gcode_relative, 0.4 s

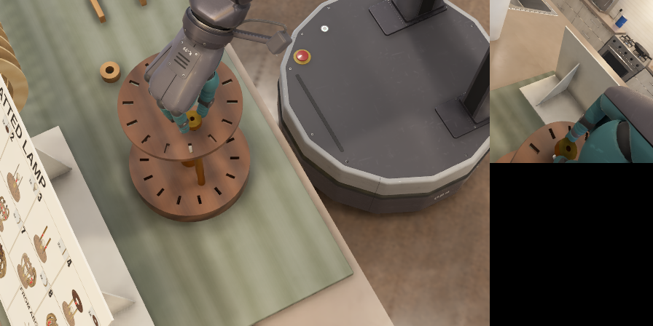R 681 328 1188, -3 2 -100, 94 34 -2, 1, tips 16 32 122, 15 65 123, 7 32 70, -8 28 64, -17 31 56. Base. Camera 835 809 2163, -17 -37 -91, -90 44 -1

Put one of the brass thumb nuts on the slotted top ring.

G91 G1 X-1.1 Y0.0 Z-1.6 A0.1 B0.2 C0.0 S0.0
